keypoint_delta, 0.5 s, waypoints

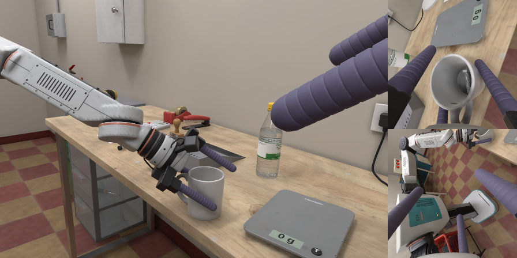R 60 -13 177, -59 57 57, 78 21 59, 116. L 57 293 570, 82 56 4, -24 41 -88, 90. Camera 358, 1 28 96, 100 -3 0

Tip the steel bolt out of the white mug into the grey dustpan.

R500500500499500501499500501 L500464500505493520495511480
